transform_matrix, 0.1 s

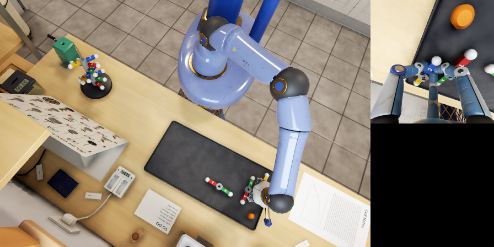R 486 331 23, -22 6 -97, -25 -97 0, 9, tips 0 -18 145, 7 8 142, -7 7 142. Base. Camera 677 28 961, -38 -5 -92, -28 96 6
matrix: 0.943 -0.251 -0.219 0.486 -0.245 -0.968 0.056 0.331 -0.226 0.001 -0.974 0.023; gripper: 0.009; thumb: 0.000 -0.018 0.145; index: 0.007 0.008 0.142; middle: -0.007 0.007 0.142
base: 0.000 0.000 0.000

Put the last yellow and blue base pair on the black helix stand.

matrix: 0.943 -0.251 -0.219 0.486 -0.245 -0.968 0.056 0.331 -0.226 0.001 -0.974 0.031; gripper: 0.000; thumb: 0.000 -0.006 0.139; index: 0.005 -0.001 0.139; middle: -0.006 0.000 0.139
